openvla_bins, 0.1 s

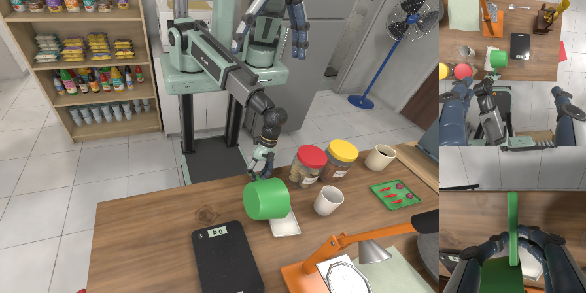R 142 115 806, -15 85 50, 93 -6 37, 10, tips 0 -13 145, 12 14 147, -12 14 147. L 102 -200 436, -11 85 52, -95 7 -31, 126, tips 0 75 145, 12 -74 147, -12 -74 147. Camera 691, 7 -71 -70

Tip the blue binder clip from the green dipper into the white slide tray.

129 130 126 127 126 130 0 128 128 128 128 128 128 128 128 128 128 128 128 128 128 128 255 128 128 128 128 128 128 128 128 128
